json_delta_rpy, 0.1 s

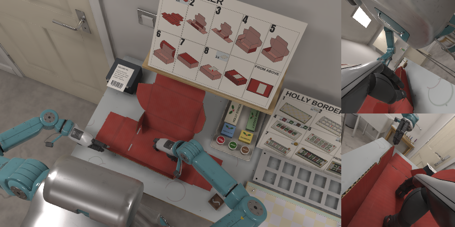R 388 -18 877, 1 1 -100, 19 98 1, 60, tips 16 9 124, 21 83 125, 4 83 125. L 285 214 928, 17 -52 -84, 7 85 -52, 4, tips 15 -37 124, 21 -56 125, 4 -56 125. Base. Camera 24 -215 2281, 35 17 -92, 44 -90 0

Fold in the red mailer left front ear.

{"right": {"grip": 0.61}, "left": {"position": {"x": -2.4, "y": -9.4, "z": -12.1}}}
